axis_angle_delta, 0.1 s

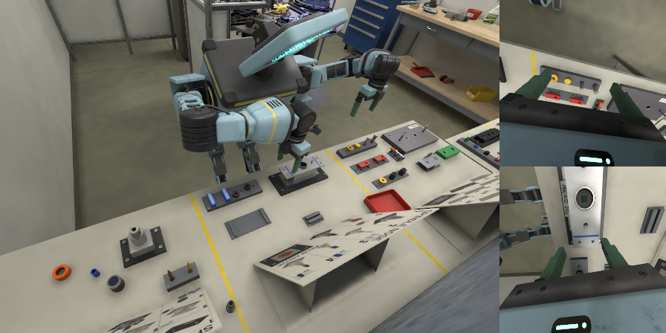R 400 -8 113, 1 0 -100, 99 16 1, 66. L 300 454 162, 0 -1 -100, -1 100 -1, 110. Base. Camera 844 -456 734, -57 37 -73, 46 88 8

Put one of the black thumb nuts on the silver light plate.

right position: -0.7 -5.0 -0.7; rotation: -0.08 0.01 1.00 6.3; gripper: 4.7
left position: 0.0 0.0 0.0
base: 0.0 0.0 0.0
